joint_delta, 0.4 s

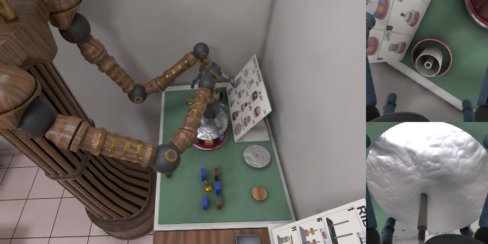R joints 10 57 -84 83 56 -92 40, 636 110 113, 0 -1 -100, 86 51 0, 195, tips 0 -125 169, 125 0 169, 0 125 169, -125 0 169. L joints -3 17 15 106 -4 -108 62, 687 342 148, 25 4 -97, -24 -97 -10, 195, tips 0 130 166, 121 0 174, 0 -121 173, -136 0 163. Torso joints 454. Base. Camera 602 -698 1195, -8 60 -79, 100 0 -9

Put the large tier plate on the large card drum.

Rt500500500i500500500m500501500r500500500 L502500502493506504500500t500508494i501500499m500500500r500500500 B500500500
